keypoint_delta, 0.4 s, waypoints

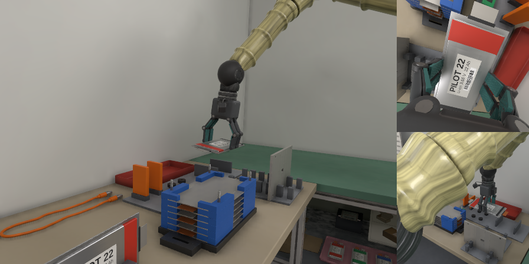R 80 148 900, -10 99 6, -84 -12 53, 90. Base. Camera 1130, 0 13 99, 100 -3 0

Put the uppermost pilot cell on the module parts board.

R490548609515490491531515482
